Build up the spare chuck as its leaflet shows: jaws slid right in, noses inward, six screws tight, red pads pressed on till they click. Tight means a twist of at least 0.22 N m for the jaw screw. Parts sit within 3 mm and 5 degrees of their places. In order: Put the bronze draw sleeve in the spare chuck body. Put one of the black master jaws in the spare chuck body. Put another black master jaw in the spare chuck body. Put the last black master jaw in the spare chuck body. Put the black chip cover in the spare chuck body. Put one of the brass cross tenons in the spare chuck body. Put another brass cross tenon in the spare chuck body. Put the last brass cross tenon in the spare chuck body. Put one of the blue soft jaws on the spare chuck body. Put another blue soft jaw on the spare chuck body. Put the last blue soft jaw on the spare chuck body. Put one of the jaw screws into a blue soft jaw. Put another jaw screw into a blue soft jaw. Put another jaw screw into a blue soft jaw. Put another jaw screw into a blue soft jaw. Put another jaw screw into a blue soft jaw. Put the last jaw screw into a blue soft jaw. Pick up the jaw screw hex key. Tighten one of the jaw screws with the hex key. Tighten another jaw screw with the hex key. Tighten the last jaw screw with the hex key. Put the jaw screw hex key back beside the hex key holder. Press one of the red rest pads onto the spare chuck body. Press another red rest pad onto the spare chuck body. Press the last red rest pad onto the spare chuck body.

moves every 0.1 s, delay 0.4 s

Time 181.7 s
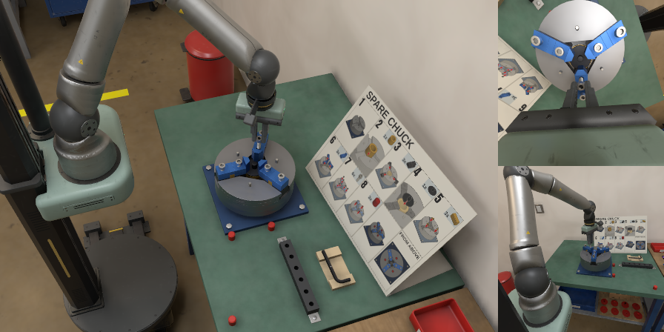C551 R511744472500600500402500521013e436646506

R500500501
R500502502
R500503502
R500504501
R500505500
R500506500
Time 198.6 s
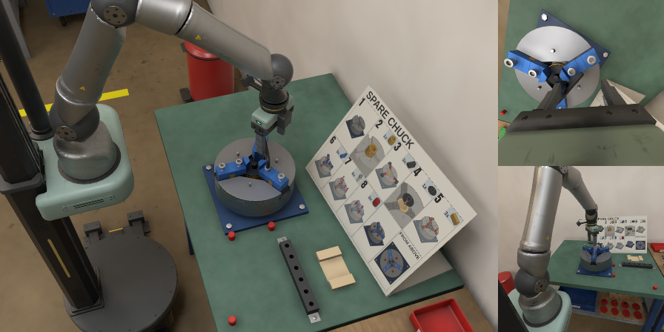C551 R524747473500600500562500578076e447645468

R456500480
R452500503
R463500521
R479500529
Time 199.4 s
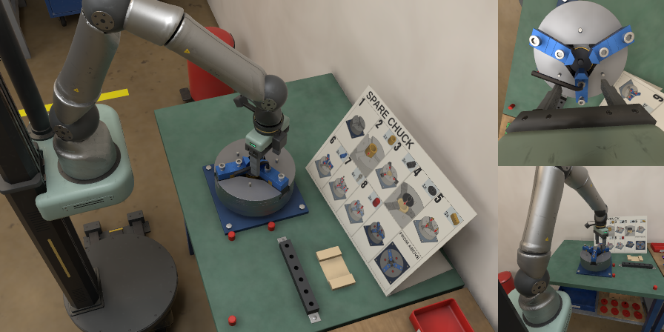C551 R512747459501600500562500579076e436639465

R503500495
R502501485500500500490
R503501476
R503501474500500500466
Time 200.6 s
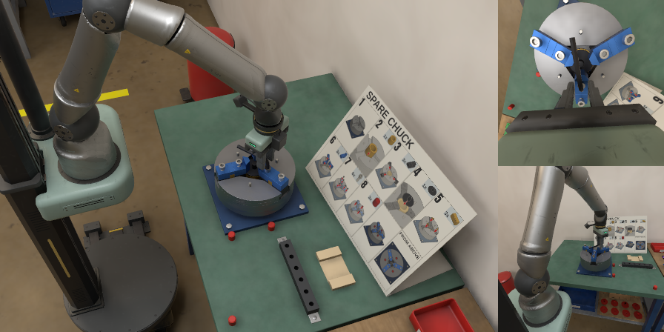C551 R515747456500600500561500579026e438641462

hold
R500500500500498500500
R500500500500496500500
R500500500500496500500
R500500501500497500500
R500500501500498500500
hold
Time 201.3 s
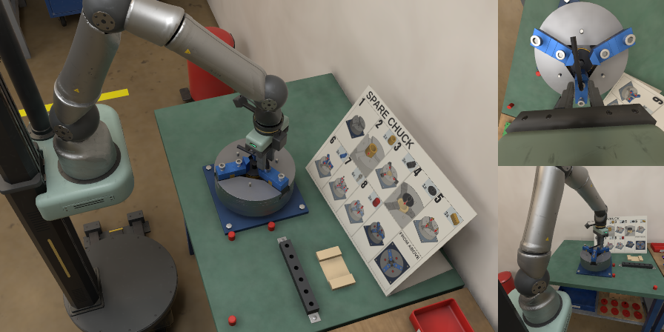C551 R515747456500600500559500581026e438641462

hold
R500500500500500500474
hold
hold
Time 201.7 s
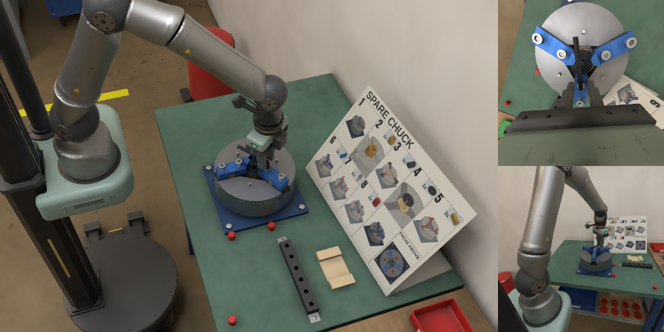C551 R515747456500600500556500583026e438641462

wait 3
R500500501500511500500
R501500501500522500500
R501500501500526500500
R501500501500526500500
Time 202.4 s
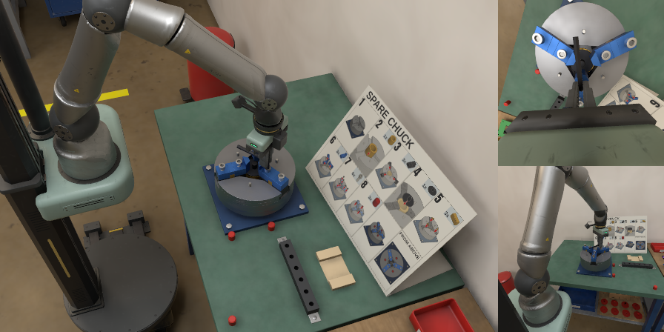C551 R515747456500600500556500583008e438641462

R501500501500527500500
R501500501499526500500
R501500501499517500500
R500500500
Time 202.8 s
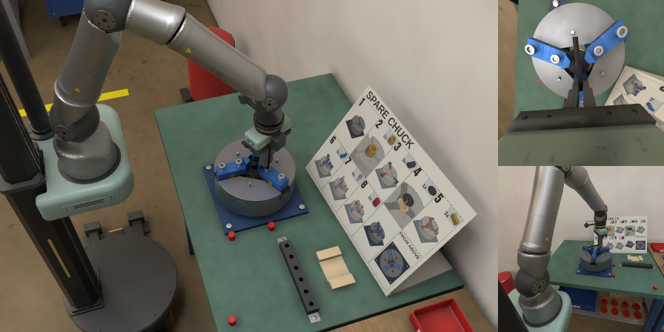C551 R515747456500600500578500562008e439641464

hold
hold
hold
R499500500499493500500
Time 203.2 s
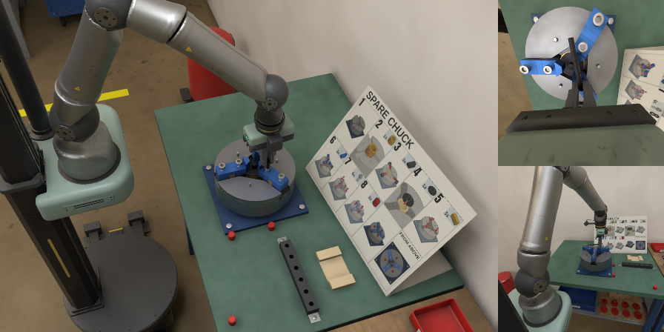C551 R515747457500600500592499539008e439641465

R499500500499485500500
R500499500500489501500
R500498500
R500493500500499500500
R501487499500498500500
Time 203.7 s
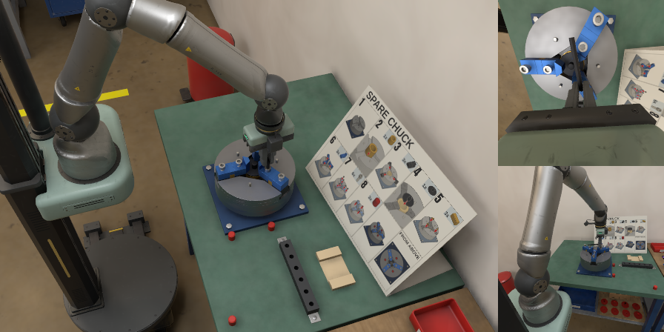C551 R515747456501600500590499543008e439641465

R507485493500493500500
R513487487501487500500
R516492484501483501500
R516496484501483501500
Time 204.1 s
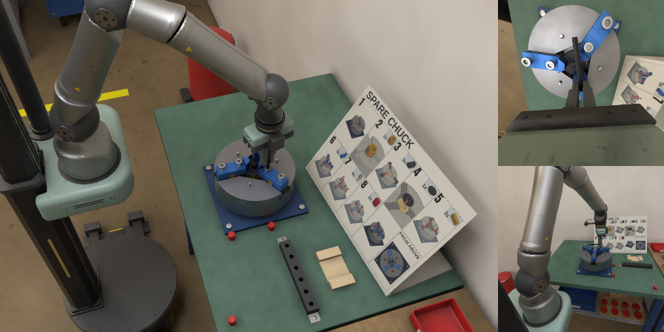C551 R515746456500600500585500552008e438641464

R512503489501488500500
R505508495500495500500
hold
R500502500
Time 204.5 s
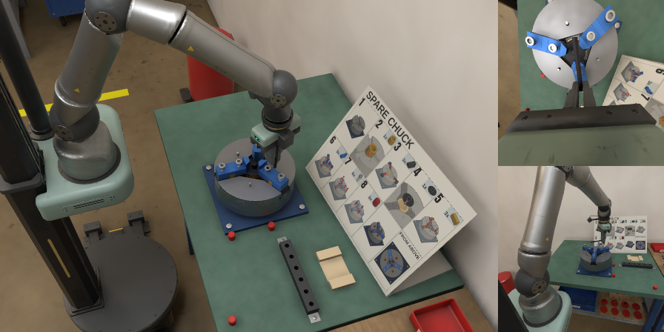C551 R521741451499600501573500569008e442643461

hold
hold
hold
R500500500500499500500
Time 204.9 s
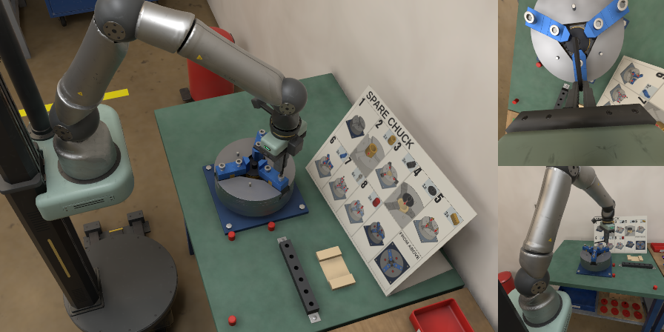C551 R523743449499600501567500574008e444644460

hold
hold
hold
R500502500501501499500
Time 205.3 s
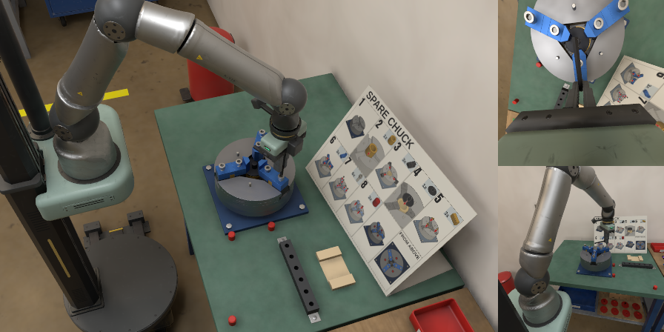C551 R523743449499600501567500574008e444644459

R500504500501502499500
R500505500501501499500
R500505500
R500505499
R500505500
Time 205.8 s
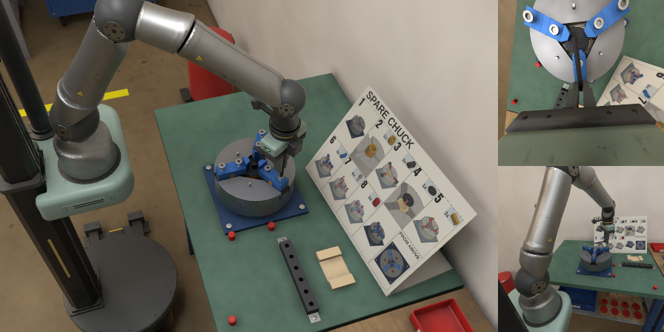C551 R523744448500600502568499573008e444644459

R500500500
hold
hold
hold
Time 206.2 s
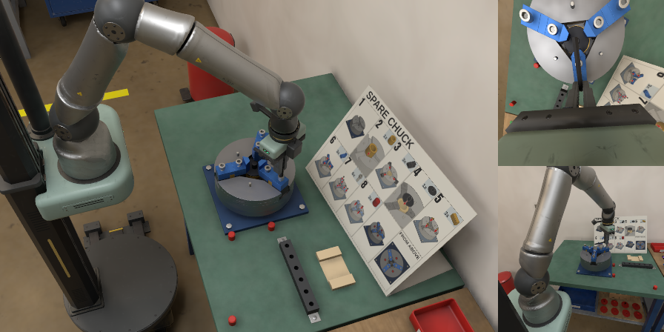C551 R523745449500600502568498573008e444644459

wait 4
R500501499
hold
R499502499
hold
hold
R500501500
R500502500
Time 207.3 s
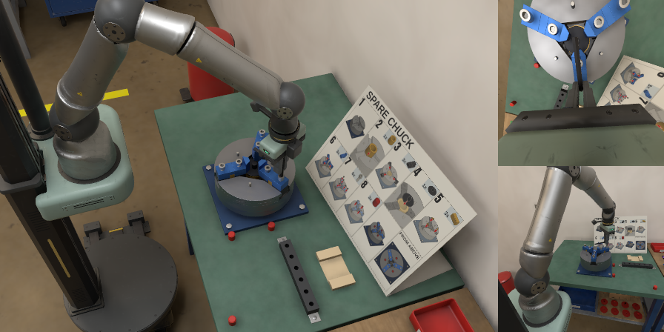C551 R523745448500600502568498573008e444644459

R501502500
R501502500
hold
hold
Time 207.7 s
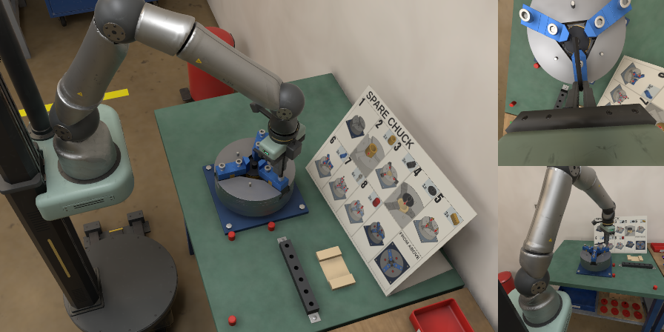C551 R523745448500600502568498573008e444644459

R500501500500500500540
R500501500500500500540
R500500500500500500540
R500499500500500499528
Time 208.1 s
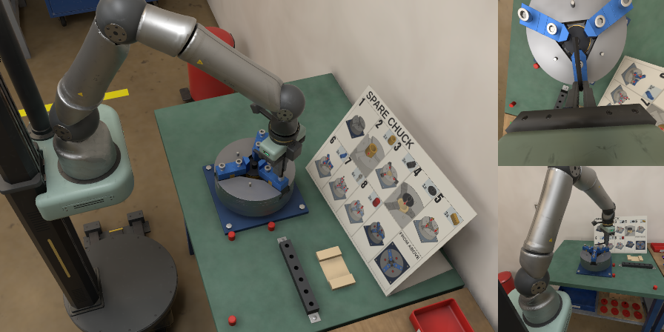C551 R523746448500600502568499573008e444644459

hold
hold
R499501501
R496500507499500500500
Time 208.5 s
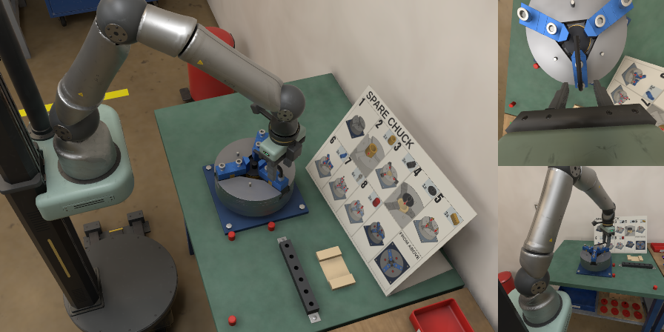C551 R523746448500600502568499573049e444645459

R492499515498500500500
R494499525
R502499532
R518500534
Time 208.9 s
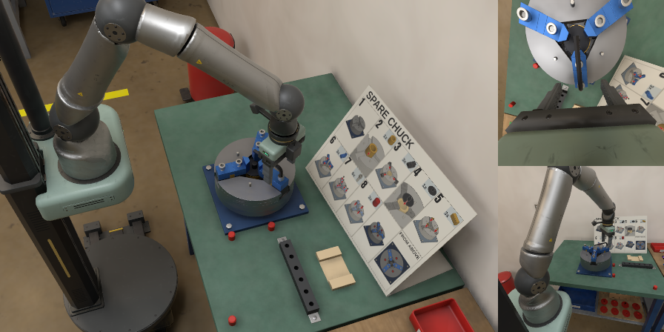C551 R523746449500600502568498573076e444644459

R533501529
R544501510500499501500
R545501488
R531501467
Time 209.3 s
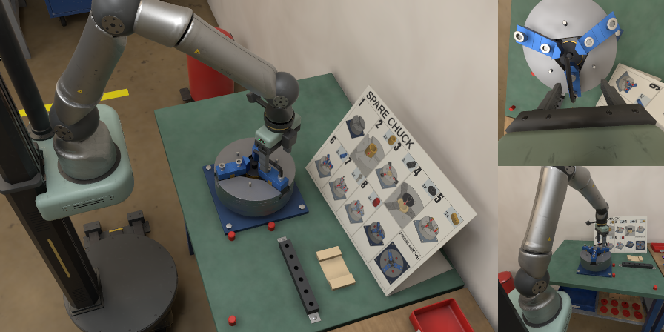C551 R522746460501600500568499573076e444644464

R512500455
R488499455500499499500
R469500465
R456500488
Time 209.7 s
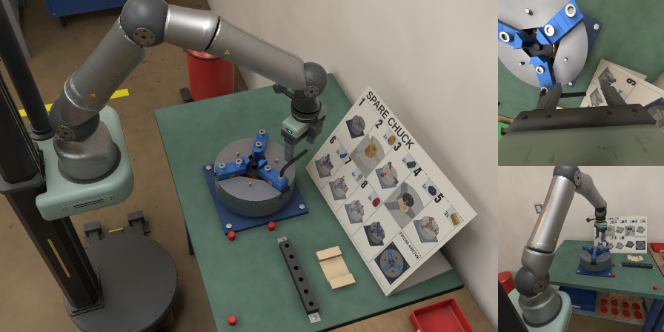C551 R540746461499600500567500574076e458653461

R454500510
R466500532
R485500544
R510501545500499501500
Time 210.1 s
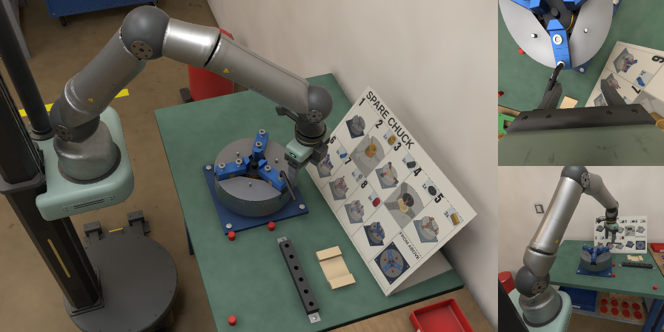C551 R532746445500600500567500574075e449648457

R530500536
R543501515
R546501492
R535500470500499499500
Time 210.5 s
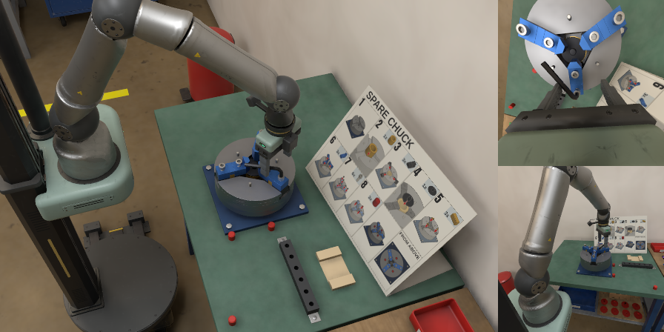C551 R522746459500600500567500575076e444644463

R517500456
R491500455
R471501463
R457500484
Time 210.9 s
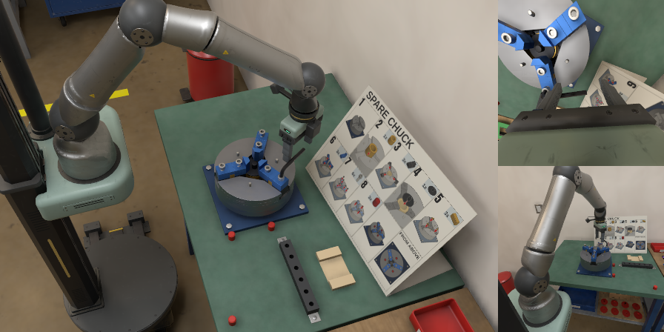C551 R539746462499600500566500575076e457653461

R454499506500499500500
R464499529
R481500543
R506501546
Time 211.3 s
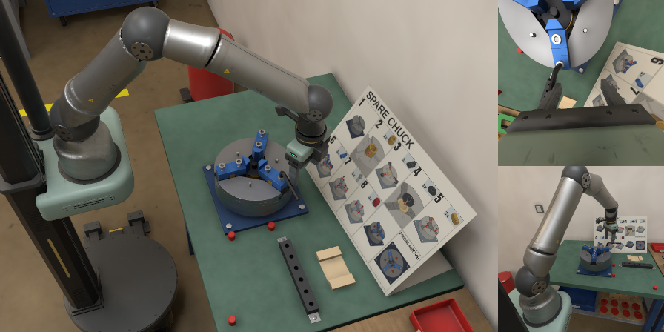C551 R535747446500600500565500576076e453651456

R527501538
R542501518500499501500
R546500497
R537501473
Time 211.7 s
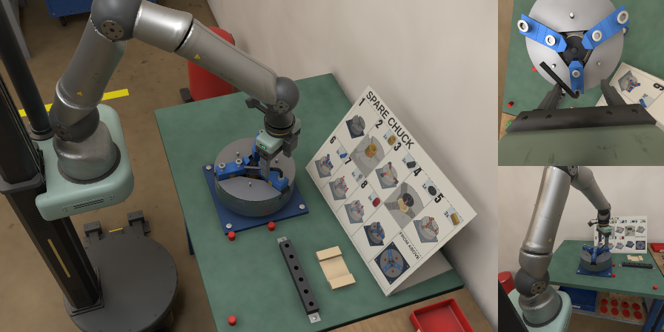C551 R521746459501600500565500576076e443643462

R520501458
R496500454500499499500e496499485
R474500461e480487489
R458499480e469479497
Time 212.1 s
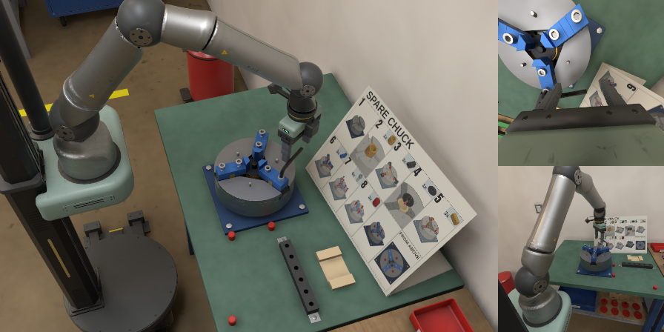C551 R539747463499600500564501577076e457653461

R453500501
R462500526500499500500
R478500541
R502500546
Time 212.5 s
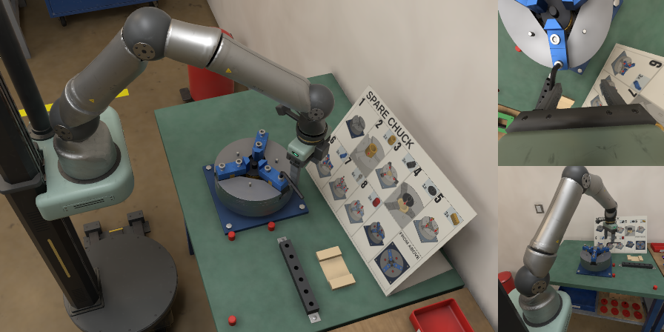C551 R534747445500600500563500577075e450649456

R523500541
R540501522
R547501500
R539501476500499500500
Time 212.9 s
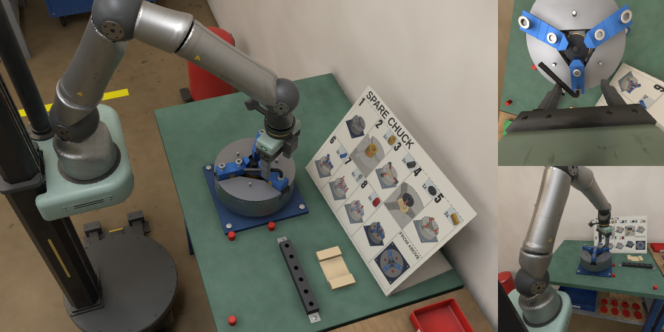C551 R521747455501600500563500578076e442643461

R524501460
R500500454
R478500458
R460499477500499499500
